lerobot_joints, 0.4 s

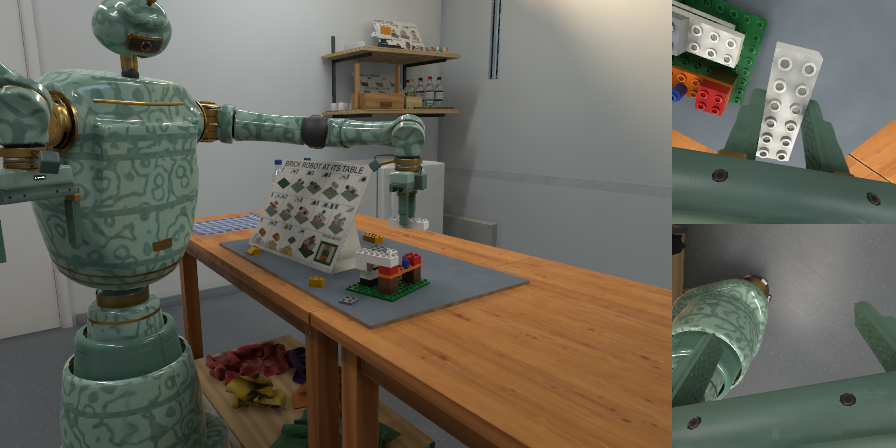R joints 13 138 -23 144 124 -50 46, 294 -373 206, 0 0 -100, 0 -100 0, 110. L joints 93 33 -81 50 -133 109 -22, 651 328 149, 0 0 -100, 8 100 0, 30. Torso joints 257. Base. Camera 1052 -825 386, -45 87 -20, 89 46 -1
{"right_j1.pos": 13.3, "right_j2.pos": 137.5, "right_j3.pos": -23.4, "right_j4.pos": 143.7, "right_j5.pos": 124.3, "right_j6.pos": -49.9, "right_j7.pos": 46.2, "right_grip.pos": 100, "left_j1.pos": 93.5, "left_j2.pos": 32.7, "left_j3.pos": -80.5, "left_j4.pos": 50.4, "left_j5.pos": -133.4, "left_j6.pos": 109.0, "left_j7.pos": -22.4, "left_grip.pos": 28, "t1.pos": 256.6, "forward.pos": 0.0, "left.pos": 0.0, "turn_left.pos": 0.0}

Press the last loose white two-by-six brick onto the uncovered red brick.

{"right_j1.pos": 13.4, "right_j2.pos": 137.5, "right_j3.pos": -23.5, "right_j4.pos": 143.7, "right_j5.pos": 124.4, "right_j6.pos": -49.9, "right_j7.pos": 46.2, "right_grip.pos": 100, "left_j1.pos": 92.1, "left_j2.pos": 25.8, "left_j3.pos": -81.0, "left_j4.pos": 50.2, "left_j5.pos": -133.1, "left_j6.pos": 106.3, "left_j7.pos": -21.7, "left_grip.pos": 19, "t1.pos": 256.6, "forward.pos": -0.2, "left.pos": 0.1, "turn_left.pos": 0.0}
